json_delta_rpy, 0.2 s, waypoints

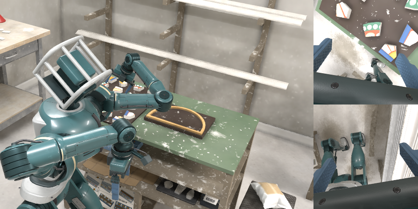R 321 -265 1136, 0 0 -100, 0 -100 0, 110. L 49 563 1040, -42 15 -90, 91 9 -41, 110. Base. Camera 560 -1143 1965, -14 86 -50, 97 21 8

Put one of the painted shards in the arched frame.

{"right": {"position": {"x": 0.1, "y": 0.2, "z": 1.1}}, "left": {"position": {"x": -1.0, "y": -4.2, "z": -29.4}, "rotation": {"roll": -4.3, "pitch": -6.4, "yaw": -5.6}}}
